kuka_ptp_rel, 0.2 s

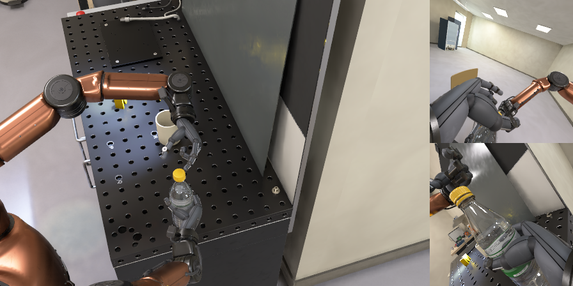R joints 20 66 23 90 -100 -51 112, 541 51 141, -31 95 0, 95 31 0, 43, tips 12 8 106, 17 65 105, 3 63 105, -11 66 102. L joints 23 64 53 51 9 82 -13, 543 40 303, -71 -62 -33, -65 76 -1, 37, tips 13 -6 104, 12 -73 105, 5 -37 62, -8 -34 56. Torso joints 130. Camera 398 -735 1260, 20 63 -75, 95 -31 0

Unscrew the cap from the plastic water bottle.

R: PTP_REL {A1 -2.04, A2 -1.51, A3 -2.64, A4 -0.89, A5 -8.46, A6 -6.57, A7 7.12}
R: GRIP(28.1)
L: PTP_REL {A1 0.83, A2 0.62, A3 0.03, A4 -1.43, A5 0.56, A6 3.74, A7 -0.04}
L: GRIP(36.8)
